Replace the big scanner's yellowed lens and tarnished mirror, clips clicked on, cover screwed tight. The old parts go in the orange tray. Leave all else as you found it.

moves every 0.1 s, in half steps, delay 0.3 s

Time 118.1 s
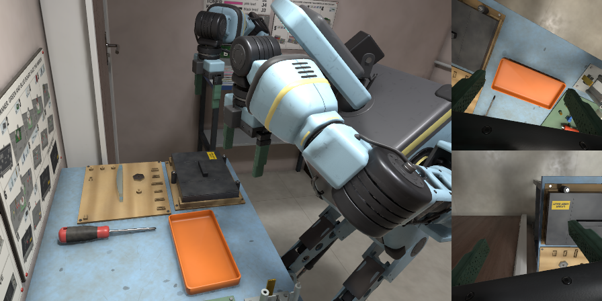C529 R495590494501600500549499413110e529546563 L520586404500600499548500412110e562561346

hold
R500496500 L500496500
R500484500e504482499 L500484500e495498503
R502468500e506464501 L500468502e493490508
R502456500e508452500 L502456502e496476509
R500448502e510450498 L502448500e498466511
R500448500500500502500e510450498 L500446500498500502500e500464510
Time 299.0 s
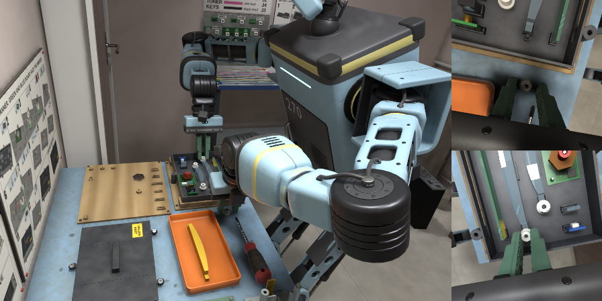C529 R498630474507597475404500471012e481565564 L516634419494596525596499527028e558566340

hold
R500504500500500500515 L498500500500500500472
R500500500500500500510
hold
hold
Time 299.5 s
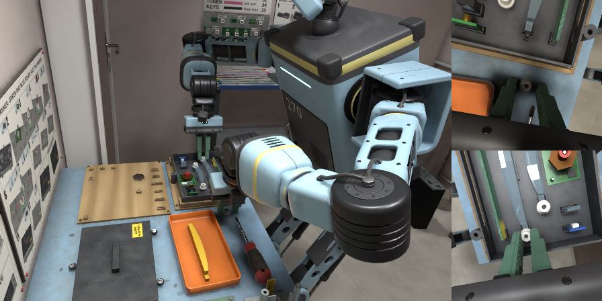C529 R498630474507597475404500471012e481565564 L516634419494596525596499527028e558566340

hold
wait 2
R500474500 L500478500e500480498
R499452496498500498500 L500452500
R489452476482500494500 L497434505
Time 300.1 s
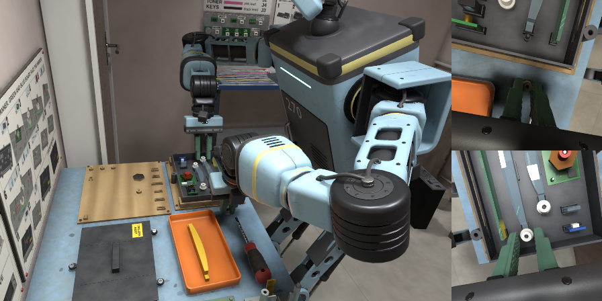C529 R498631474507597475404500471022e481565564 L515634419493596525596499527012e558566340

R477468450465500489500 L491436514
R465490430450500486500e512534520 L479454537
R457506423443500483500e513550516 L469476558
R462512435448500486500e512552510 L467494558
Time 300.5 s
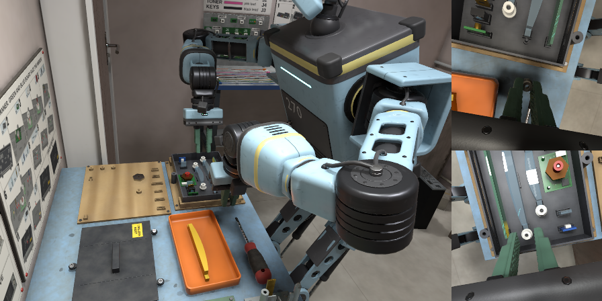C529 R497623472509595470404500471022e481563565 L515625420493596525596500527012e558561339

R471508451461500490500e509542502 L475502544
R484504473478500494500e506528501 L488502523
L497500507500498502500
R500500498
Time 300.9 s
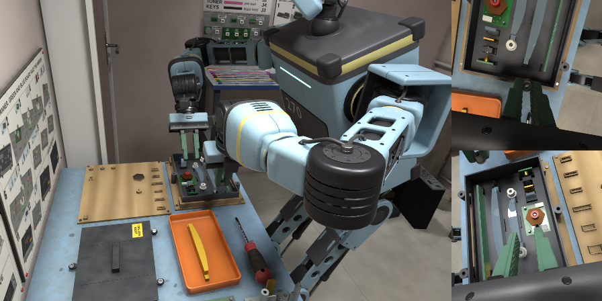C529 R489623457519576438404501471022e484571568 L510619430494597525596499527012e547558346

R500500500
R500502500500500500478 L500504500
R502512500 L500522500
R502522498 L500540500
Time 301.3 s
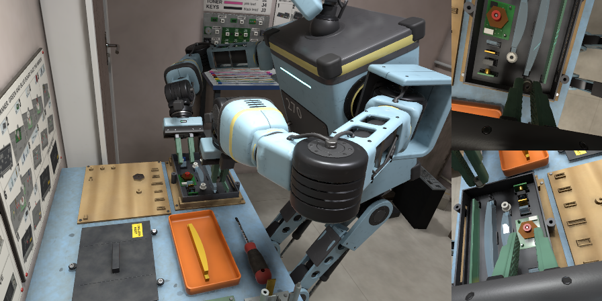C529 R488623453521570431404500471022e484575568 L508619433493597525596500527012e544558348

R502526498 L500542500
R502524498 L500530500
R502522498 L502520500e498504502
R500518500 L502516500
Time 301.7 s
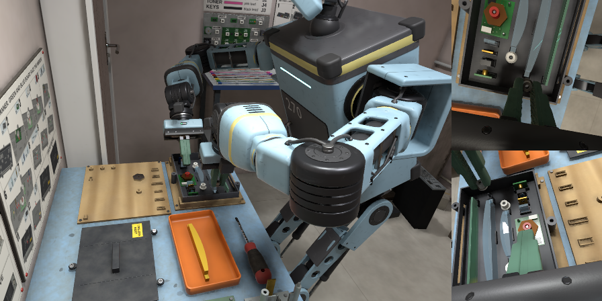C529 R488626453521570431404500471000e485576568 L508623433493597525596500527012e544561348

R500516500 L500512500
R500514500 L500512500
R500510500
hold
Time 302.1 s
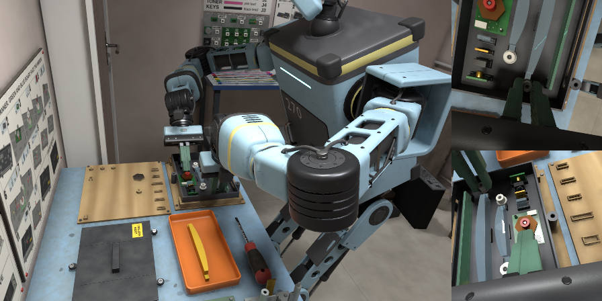C529 R488630453521570431404500471000e485578567 L508628433493597525596500527012e543563349

hold
R500506500 L498500500500500500500
hold
hold
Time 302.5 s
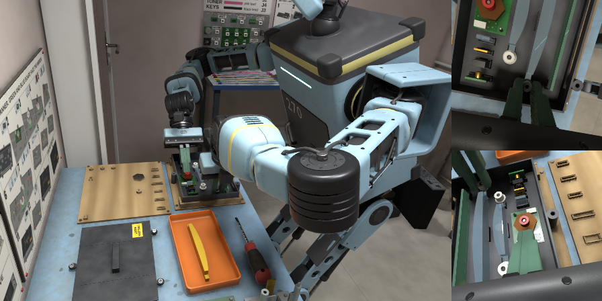C529 R488631453521569431404500471000e485579567 L508629433492596525596500527012e544564349

hold
L500500500
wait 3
L500500500500500500514
L500500500500500500510
R500508500
hold
L498494500
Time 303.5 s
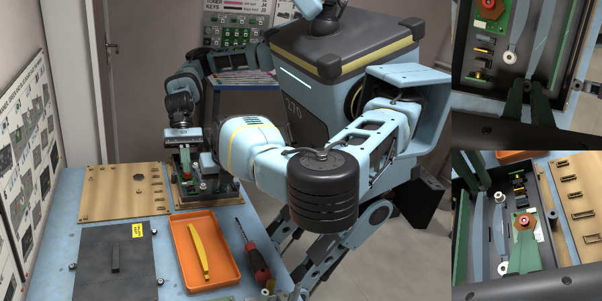C529 R488632453521569431404500471000e485579567 L508629433492596525596500527012e544564349

L500474500500500498500
L493454504502500500500
L472450520513500503500
L447460540524500507500
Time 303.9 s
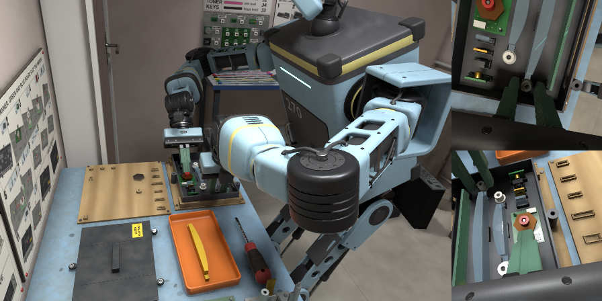C529 R488632453521569431404500471000e485579567 L508629433492596525596500528022e543563349

L426480556535500509500
L417496562539500510500
L427502552533500509500e484536520
L447500538524500509500e489526515
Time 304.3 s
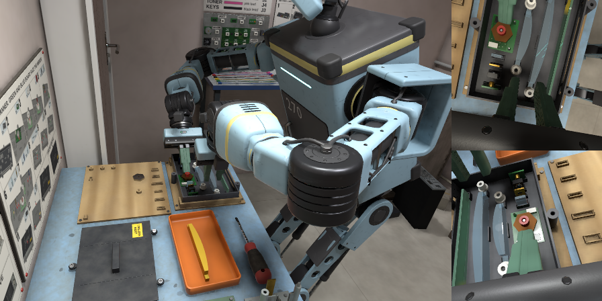C529 R488632453521569431404500471000e485579567 L503619437490594534596500528022e543561349

L472500520513498505500e495514507
Le500506500
hold
hold
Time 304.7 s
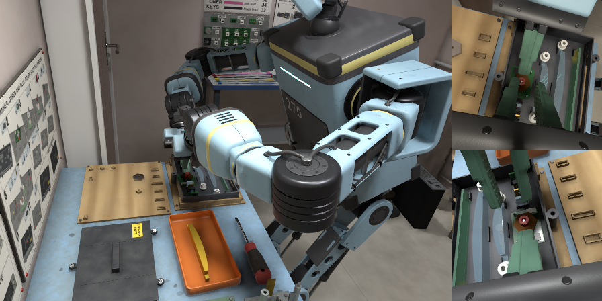C529 R488632453521569431404500471000e485579567 L488618449485582555596500527022e539568354

L500522500
L500542502500502500500
L500546502
L500534500
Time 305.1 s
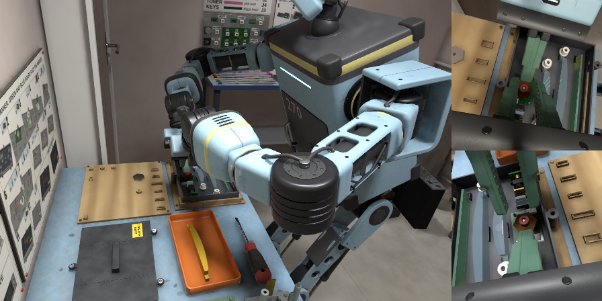C529 R488632453521569431404500471000e485580567 L487618449484581556596500528022e539569354

L500518498
L500506500
hold
hold
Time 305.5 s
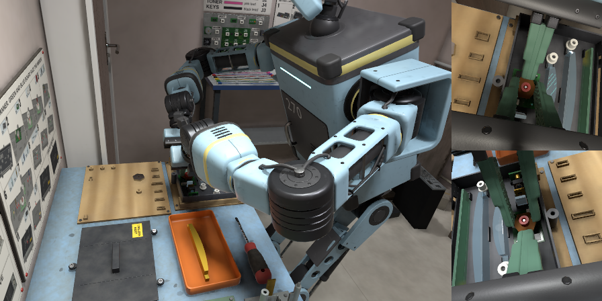C529 R488632453521569431404500471000e485579567 L487627450484581556596500527022e539574355

L500502500500500500478
hold
hold
hold
hold
